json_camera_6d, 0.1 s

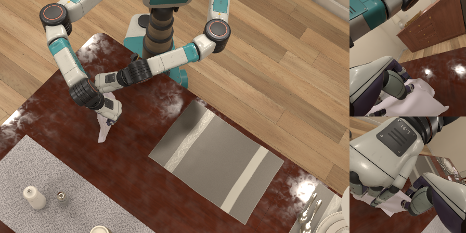R -247 -8 1483, -29 40 87, 96 8 29, 0, tips 15 35 122, 21 52 120, 4 50 124, -13 48 120, -28 50 106. L -276 -102 1524, -29 40 87, 96 8 29, 1, tips 14 -36 122, 21 -52 120, 4 -51 123, -13 -48 119, -28 -75 108. Camera 1557, 12 -40 -91
{"right": {"position": [-0.247, -0.008, 1.483], "rotation": [-0.046, -0.915, 0.400, 0.955, 0.077, 0.285], "gripper": 0.000, "thumb": [0.015, 0.035, 0.122], "index": [0.021, 0.052, 0.120], "middle": [0.004, 0.050, 0.124], "ring": [-0.013, 0.048, 0.120], "little": [-0.028, 0.050, 0.106]}, "left": {"position": [-0.276, -0.102, 1.524], "rotation": [-0.047, -0.915, 0.402, 0.955, 0.077, 0.286], "gripper": 0.001, "thumb": [0.014, -0.036, 0.122], "index": [0.021, -0.052, 0.120], "middle": [0.004, -0.051, 0.123], "ring": [-0.013, -0.048, 0.119], "little": [-0.028, -0.075, 0.108]}}

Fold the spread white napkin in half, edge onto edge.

{"right": {"position": [-0.251, -0.014, 1.469], "rotation": [-0.028, -0.915, 0.402, 0.956, 0.093, 0.278], "gripper": 0.000, "thumb": [0.016, 0.048, 0.118], "index": [0.020, 0.046, 0.118], "middle": [0.005, 0.044, 0.121], "ring": [-0.013, 0.048, 0.120], "little": [-0.028, 0.050, 0.106]}, "left": {"position": [-0.277, -0.108, 1.516], "rotation": [-0.033, -0.915, 0.403, 0.956, 0.089, 0.280], "gripper": 0.000, "thumb": [0.016, -0.046, 0.118], "index": [0.020, -0.047, 0.118], "middle": [0.004, -0.048, 0.122], "ring": [-0.012, -0.048, 0.119], "little": [-0.028, -0.075, 0.108]}}
